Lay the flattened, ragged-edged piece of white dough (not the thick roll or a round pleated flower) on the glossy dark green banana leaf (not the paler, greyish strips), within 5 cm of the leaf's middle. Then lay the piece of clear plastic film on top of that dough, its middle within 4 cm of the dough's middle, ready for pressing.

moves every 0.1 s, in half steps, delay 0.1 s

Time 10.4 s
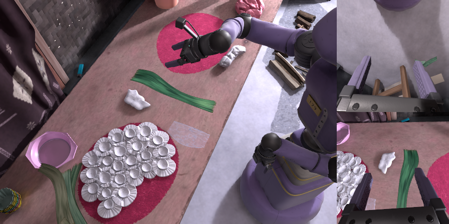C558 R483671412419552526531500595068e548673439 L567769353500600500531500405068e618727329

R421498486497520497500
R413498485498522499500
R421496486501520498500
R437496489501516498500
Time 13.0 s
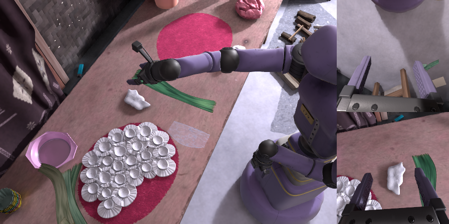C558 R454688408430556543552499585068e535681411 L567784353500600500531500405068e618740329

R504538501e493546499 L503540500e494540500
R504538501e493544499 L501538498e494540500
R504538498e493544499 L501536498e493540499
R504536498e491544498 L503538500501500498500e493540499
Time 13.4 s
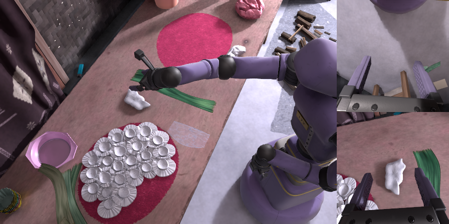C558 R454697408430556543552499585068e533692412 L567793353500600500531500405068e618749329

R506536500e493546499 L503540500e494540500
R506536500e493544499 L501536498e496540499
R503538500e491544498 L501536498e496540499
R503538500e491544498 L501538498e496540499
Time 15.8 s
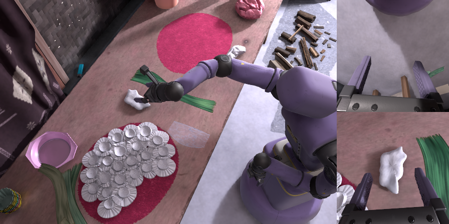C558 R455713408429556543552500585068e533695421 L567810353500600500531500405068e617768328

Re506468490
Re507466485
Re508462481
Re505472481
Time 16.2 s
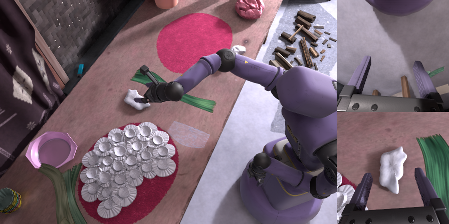C558 R455713408429556543552500585068e535687419 L567810353501600500531500405068e617769328

R504498501
hold
hold
R503500500
R493510502498502496500
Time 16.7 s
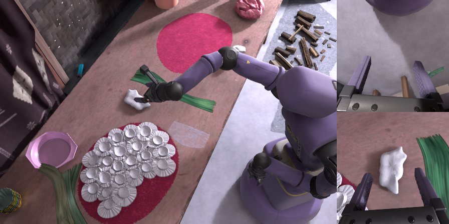C558 R455713408429556543552500585068e536685418 L567810353501600500531500405068e617769328

R481524505495504493500
R471538507493506489500
R465546510493506489500
R470550511495504493500
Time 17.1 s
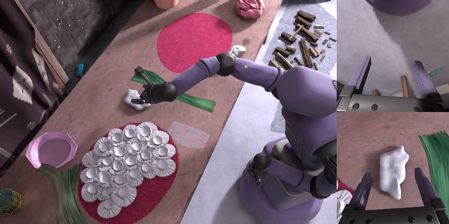C558 R449720409435562543555500583068e531692409 L567810353501600500531500405068e617769328

R481548510
R492538509
R498528506502500501500
R503514503
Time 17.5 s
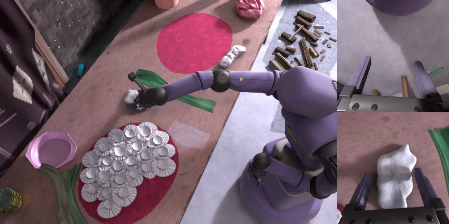C558 R444730412437564543556500583068e529700403 L567810353500600500531500405068e617769328

R508504499
hold
R508498499500500500497
R508498499
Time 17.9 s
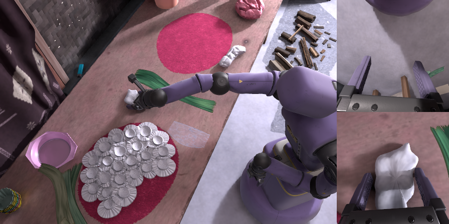C558 R443731412437564543556500583068e529701403 L567810353501600500531500405068e617769328

hold
R508498499500500500497
hold
R508498499500500500497
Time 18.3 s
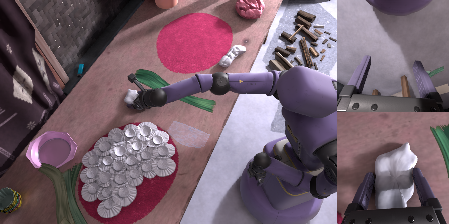C558 R443731412437564543556500583062e529701403 L567810353501600500531500405068e617769328

hold
R508498499500500500497
hold
R508498499500500500497
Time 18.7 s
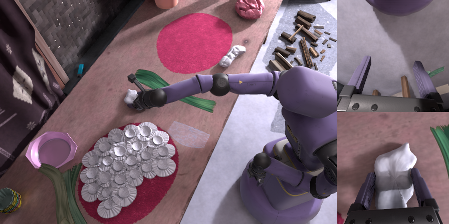C558 R443731412437564544557499582056e529701402 L567810353501600500531500405068e617769328

hold
R508498499499500502497
hold
R508498499502500501497
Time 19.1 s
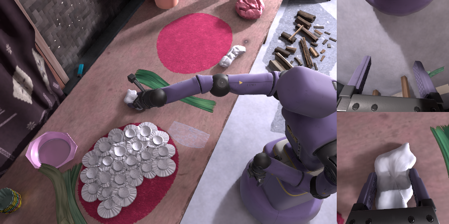C558 R443731412437564543557500582051e529701402 L567810353501600500531500405068e617769328

hold
R508500499500500500497
hold
R508498499500498500497
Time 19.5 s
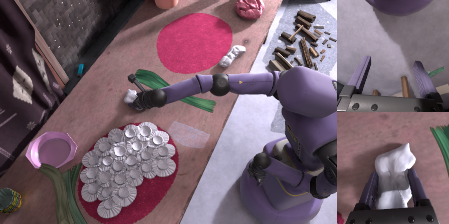C558 R443731412437564544557500582046e529701402 L567810353501600500531500405068e617769328

hold
R508498499500500500497
hold
R508500499500500500497
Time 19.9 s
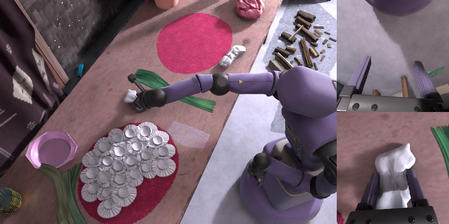C558 R443731412437564544556499583042e529701403 L567810353501600500531500405068e617769328

hold
R508498499500500500497
hold
R508500499500500500497
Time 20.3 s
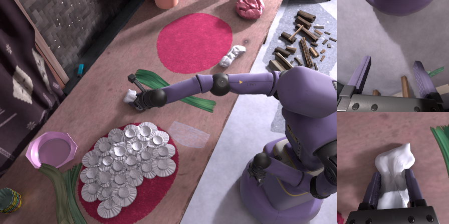C558 R443731412437564544556499583038e529701402 L567810353501600500531500405068e617769328

R508496499
R510480501
R513462503499500502497
R523450506
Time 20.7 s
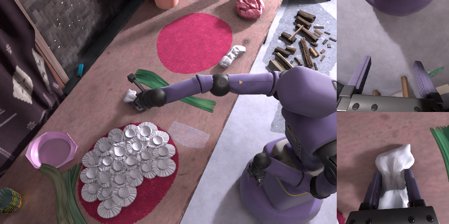C558 R443728412437564543556499583034e529699403 L567810353501600500531500405068e617769328

R534448510500500500497
R536458510
R532472509500500500497
R520486507
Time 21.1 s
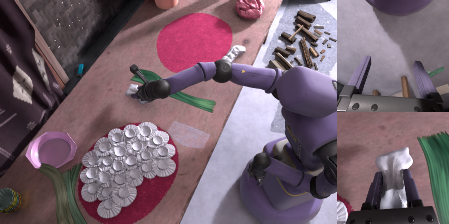C558 R449719414437564543556500583030e533691414 L567810353501600500531500405068e617769328

hold
R506498500500500500497
hold
hold
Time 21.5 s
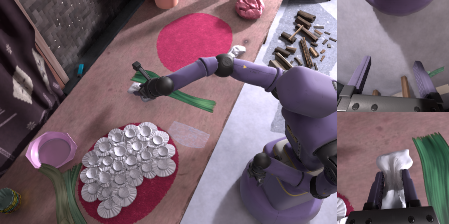C558 R450718414437564543556500583028e533690415 L567810353501600500531500405068e617769328

R522498505500500500497
R542496512
R561492520500498500500
R574494523500496500500
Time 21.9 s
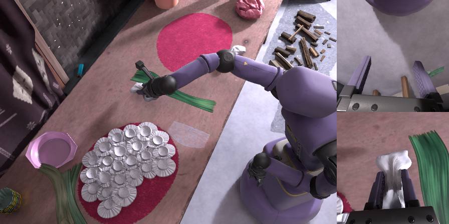C558 R456718416436564543556500583026e537688425 L567810353501600500531500405068e617769328

R583496525500494500497
R585498527501496498496
R570514522501498498500
R549532513
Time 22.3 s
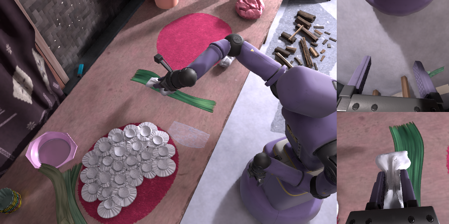C558 R473717422434564541553500585023e547690441 L567810353501600500531500405068e617769328

R529542503
R514542499498500499500
R507538498
R507530498500500500526e493518499
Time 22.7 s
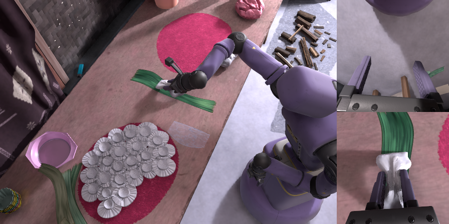C558 R478728423435564540552500585022e548694444 L567810353501600500531500405068e617769328

R505516497e494518500
hold
hold
R503498500
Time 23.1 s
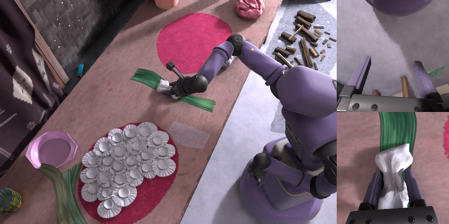C558 R478730422434564540552500585048e548696444 L567810353501600500531500405068e617769328

hold
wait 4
R500496500
hold
R501498498
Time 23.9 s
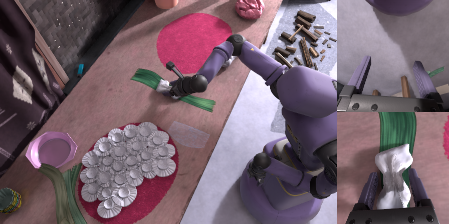C558 R478730423435564540552500585048e548696444 L567810353501600500531500405068e617769328

hold
hold
R504478498500500497500
R504456495498500496486
R507438482495498491500
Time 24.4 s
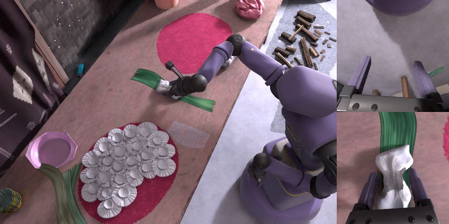C558 R478727422436565540552500585048e548695444 L567810353501600500531500405068e617769328

R514436465492498485500
R525458432488498480500
R534486406486498473500e469464443
R537502393483498470500e469466435
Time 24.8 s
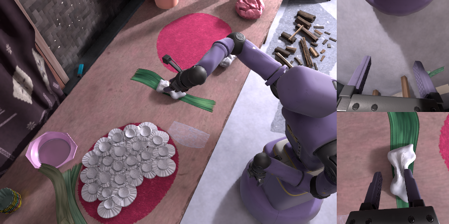C558 R482717411444576534551499586034e544687436 L567810353501600500531500405068e617769328

R539506389483498470500
R540508390482498469500
R540508390482498469500
R537508400483496473500
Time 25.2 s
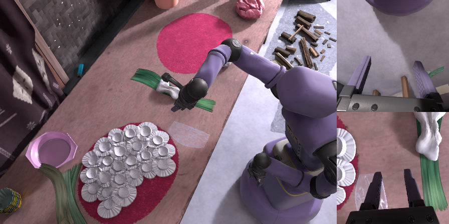C558 R489718387463590522549499587034e538683421 L567810353501600500531500405068e617769328

R532506415485498477500
R524504437489498483500
R518504457492498488500
R511502478e497498479
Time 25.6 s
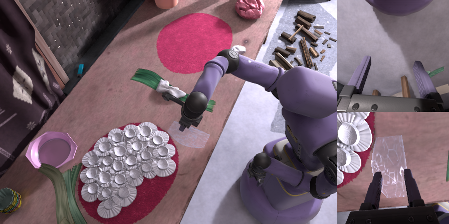C558 R495719371478597513547499588034e535684411 L567810353501600500531500405068e617769328

hold
hold
hold
hold
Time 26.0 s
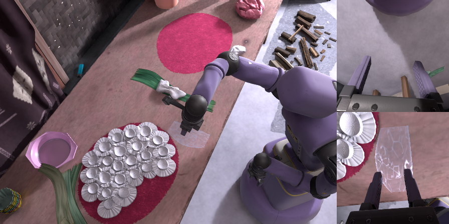C558 R496719369479597512547500588034e535683411 L567810353501600500531500405068e617769328

R503500500
hold
R503500500
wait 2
R504514501495500493500
R507532501492500485500
R507544501488498480500
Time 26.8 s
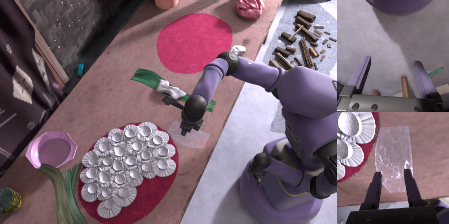C558 R496722369482598510547500588034e534685412 L567810353501600500531500405068e617769328

R507548501487498478500
R507540501492500485500
R506528500496500492500
R504514498498500496500
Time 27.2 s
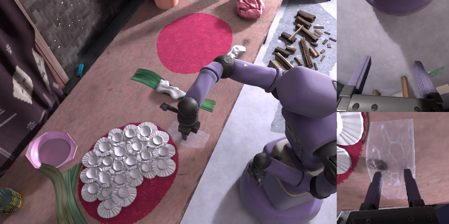C558 R497732370495600502547500589034e532691413 L567810353501600500531500405068e617769328

hold
R503504500500500500490
R503504500500500500490
R503504500500500500490
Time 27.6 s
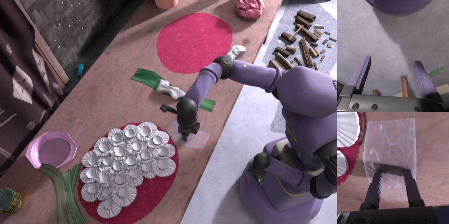C558 R497732370497600501546500589032e532691413 L567810353501600500531500405068e617769328

R503504500500500500490
R504504498502500501490
R504504498502500501490
R503504500500500500492
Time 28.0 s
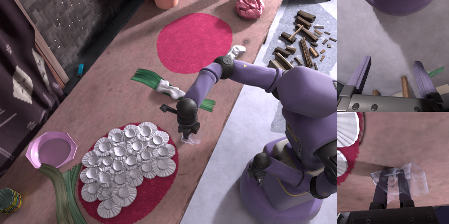C558 R497732369497600502546500589010e532691413 L567810353501600500531500405068e617769328

R503504500500500500495
hold
hold
hold
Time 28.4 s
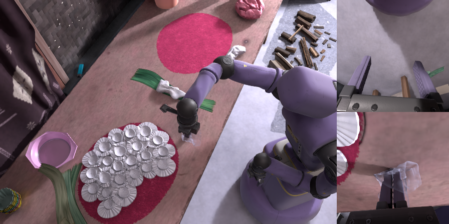C558 R497732369497600501546500589001e532691413 L567810353501600500531500405068e617769328

hold
hold
hold
hold
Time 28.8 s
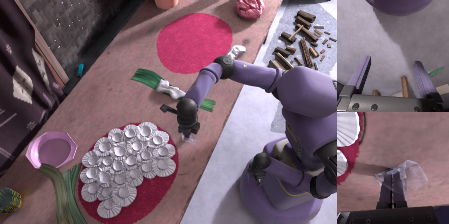C558 R497732369497600501546500589001e532691413 L567810353501600500531500405068e617769328

hold
hold
hold
hold
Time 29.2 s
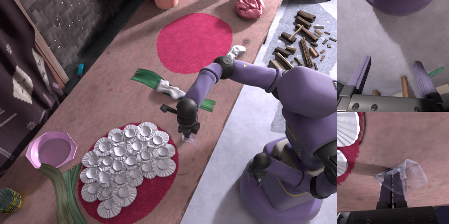C558 R497732369497600501546500589001e532691413 L567810353501600500531500405068e617769328

hold
hold
hold
hold
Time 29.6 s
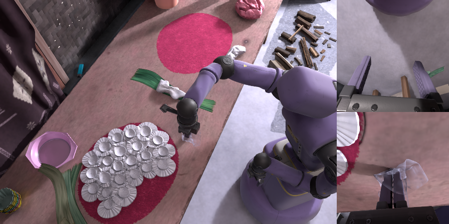C558 R497732369497600501546500589001e532691413 L567810353501600500531500405068e617769328

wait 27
R503494500502500501500
R502476501503500505500
R500456503505500509500
R498444509507500514500e511470493
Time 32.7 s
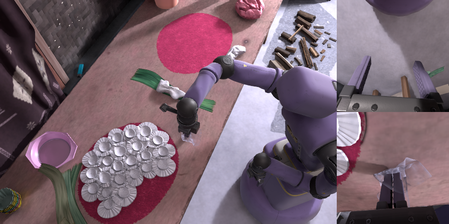C558 R497729370494600503546500589001e533689413 L567810353501600500531500405068e617769328

R496448515507500514500e511472496
R496460517505500512500
R496476515505500509500
hold
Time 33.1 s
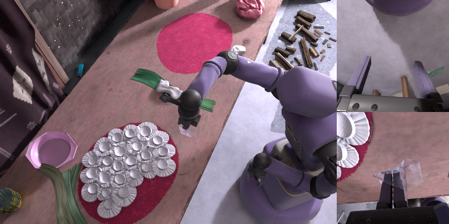C558 R495719373485599507546501589001e535684414 L567810353501600500531500405068e617769328

R503498500
hold
hold
hold
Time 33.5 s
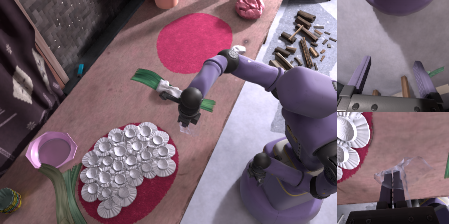C558 R495719373484598508546500589001e535684414 L567810353501600500531500405068e617769328

hold
hold
hold
hold
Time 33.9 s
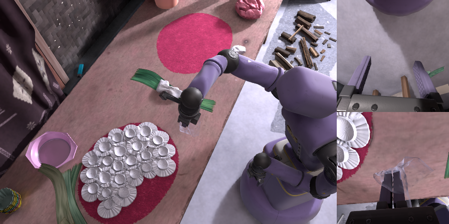C558 R495719373484598508546500589001e535684414 L567810353501600500531500405068e617769328

hold
hold
hold
hold
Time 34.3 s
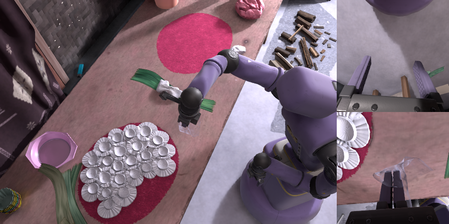C558 R495719373484598508546500589001e535684414 L567810353501600500531500405068e617769328

R496496520500502500500
R488496545500504500500
R480496567500506503500
R475494583502508504500
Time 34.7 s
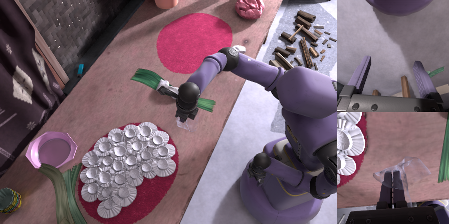C558 R491718385483598508549501587001e536685419 L567810353501600500531500405068e617769328

R473492592502508504500e510506537
R472492596502508504500e511504533
R470494598502510504500e508510528
R470494598503510503500e507510519
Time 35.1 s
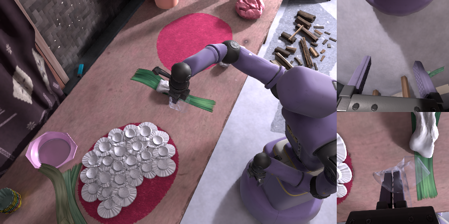C558 R485717403482598510554502584001e539687428 L567810353501600500531500405068e617769328

R473500595502508501500e503510513
R476508584500508500500e499510504
R484524557498506496500
R494538529495502493500
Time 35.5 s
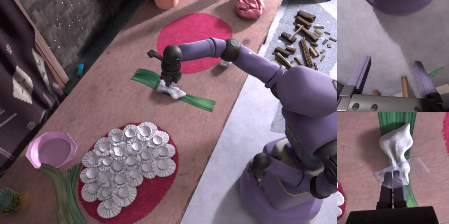C558 R479721422485598509559502581001e540689430 L567810353501600500531500405068e617769328

R501540508495500493500
R504534501496502492540
R506518500498500496540
R504504498500500500540
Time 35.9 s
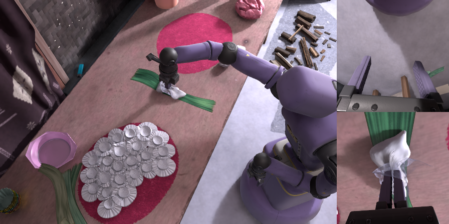C558 R479727422490599506559501581017e539692431 L567810353501600500531500405068e617769328

R504498498500500500528
hold
hold
hold
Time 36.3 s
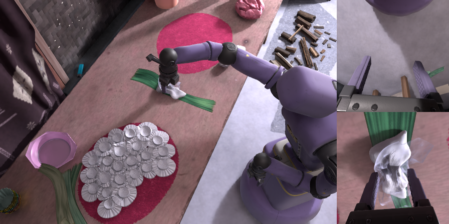C558 R479727422490599506559501581045e538692430 L567810353501600500531500405068e617769328

hold
hold
hold
hold
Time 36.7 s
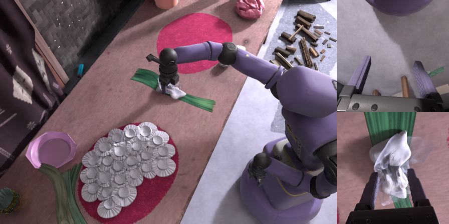C558 R479727422490599506559501581045e538692430 L567810353501600500531500405068e617769328

hold
hold
hold
R505498497
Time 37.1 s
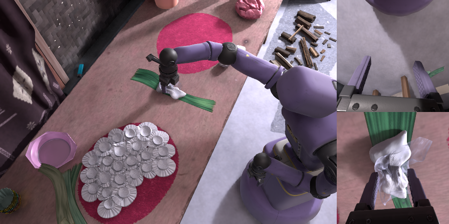C558 R479727422490599506559501581045e538692430 L567810353501600500531500405068e617769328

hold
hold
R506498500
hold
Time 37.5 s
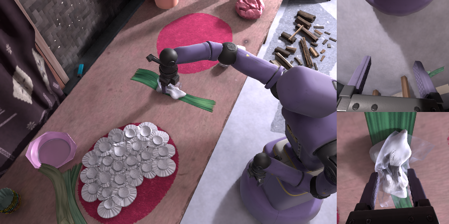C558 R479727422490599506559501581045e539692431 L567810353501600500531500405068e617769328

hold
hold
hold
hold
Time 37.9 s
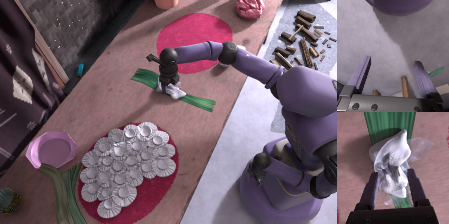C558 R479727422490599506559501581045e539692431 L567810353501600500531500405068e617769328

hold
hold
hold
hold
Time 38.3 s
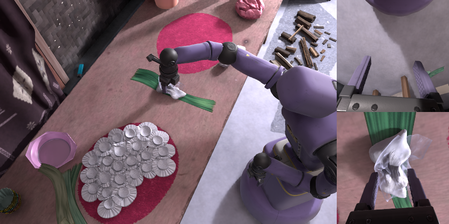C558 R479727422490599506559501581045e539692431 L567810353501600500531500405068e617769328

hold
hold
hold
hold
